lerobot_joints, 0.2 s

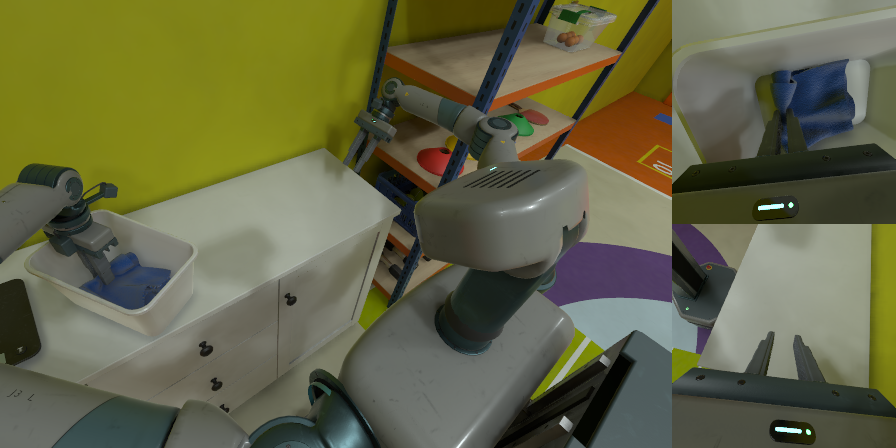R joints 98 56 -101 64 -48 87 -91, 660 -417 94, -6 58 -81, 99 11 0, 36. L joints 102 46 -105 90 98 -83 -18, 660 323 51, 0 0 -100, -86 -50 0, 10. Torso joints 574. Camera 22 284 739, 49 -52 -70, -63 -77 13
{"right_j1.pos": 97.9, "right_j2.pos": 56.2, "right_j3.pos": -101.4, "right_j4.pos": 64.3, "right_j5.pos": -48.4, "right_j6.pos": 87.0, "right_j7.pos": -90.5, "right_grip.pos": 28, "left_j1.pos": 101.6, "left_j2.pos": 45.9, "left_j3.pos": -104.9, "left_j4.pos": 89.6, "left_j5.pos": 98.3, "left_j6.pos": -83.4, "left_j7.pos": -17.6, "left_grip.pos": 8, "t1.pos": 573.6}

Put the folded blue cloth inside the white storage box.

{"right_j1.pos": 97.9, "right_j2.pos": 56.2, "right_j3.pos": -101.3, "right_j4.pos": 64.3, "right_j5.pos": -48.4, "right_j6.pos": 87.0, "right_j7.pos": -90.5, "right_grip.pos": 28, "left_j1.pos": 101.4, "left_j2.pos": 45.9, "left_j3.pos": -104.9, "left_j4.pos": 89.2, "left_j5.pos": 97.9, "left_j6.pos": -83.1, "left_j7.pos": -18.1, "left_grip.pos": 5, "t1.pos": 573.6}
